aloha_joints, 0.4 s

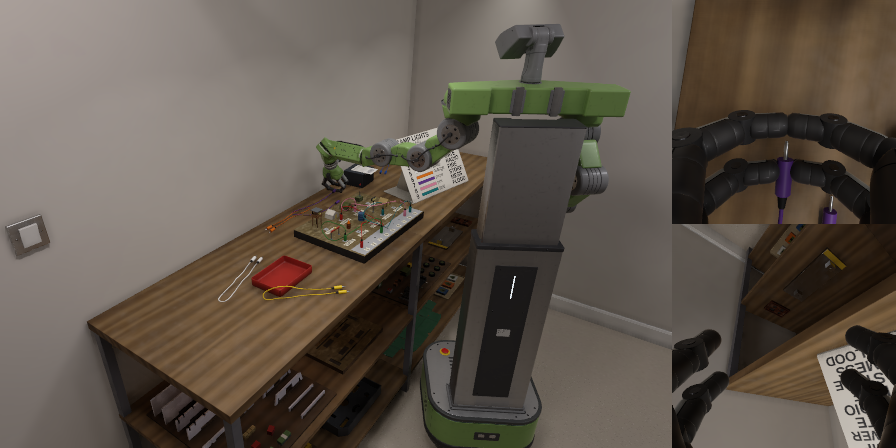R joints -11 -40 70 94 34 -108 -54, 499 -115 128, 57 10 -82, -17 99 0, 90, tips 18 -53 147, 18 53 147, -18 53 147, -18 -53 147. L joints 55 46 24 18 53 -100 41, 510 653 33, 36 -15 -92, -38 -92 0, 0, tips 18 7 129, 18 -4 129, -18 -10 129, -18 12 130. Torso joints 726. Base. Camera -1530 496 921, 88 7 -47, 8 -100 0
[0.968, 0.802, 0.424, 0.314, 0.933, -1.752, 0.720, 0.00, 0.018, 0.007, 0.129, 0.018, -0.004, 0.129, -0.018, -0.010, 0.129, -0.018, 0.012, 0.130, -0.198, -0.696, 1.216, 1.641, 0.587, -1.877, -0.948, 0.71, 0.018, -0.053, 0.147, 0.018, 0.053, 0.147, -0.018, 0.053, 0.147, -0.018, -0.053, 0.147, 0.726, 0.000, 0.000, 0.000]

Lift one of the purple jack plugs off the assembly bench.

[0.969, 0.783, 0.476, 0.328, 0.959, -1.811, 0.765, 0.00, 0.018, 0.001, 0.125, 0.018, 0.006, 0.123, -0.018, -0.001, 0.124, -0.018, 0.002, 0.124, -0.198, -0.696, 1.219, 1.641, 0.589, -1.881, -0.946, 0.72, 0.018, -0.053, 0.147, 0.018, 0.054, 0.146, -0.018, 0.054, 0.146, -0.018, -0.054, 0.146, 0.725, 0.000, 0.000, 0.000]
